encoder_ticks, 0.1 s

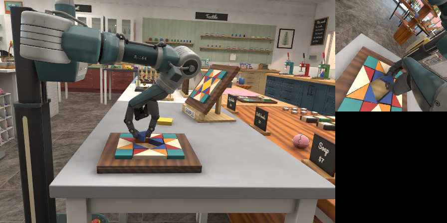R joints 87 74 -94 95 108 -116 -147, 373 -397 59, 0 0 -100, -99 15 0, 18, tips 15 30 124, 24 63 125, 6 63 125, -10 42 56, -22 42 51. Torso joints 658. Base. Camera 387 -1028 261, 8 97 -22, 100 -7 5
3040,2891,983,3124,3272,729,372,18,15,30,124,24,63,125,6,63,125,-10,42,56,-22,42,51,658,0,0,2048

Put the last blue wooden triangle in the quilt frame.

3035,2890,981,3124,3270,735,371,3,16,40,121,23,57,124,6,58,123,-11,42,56,-21,42,51,658,0,0,2048
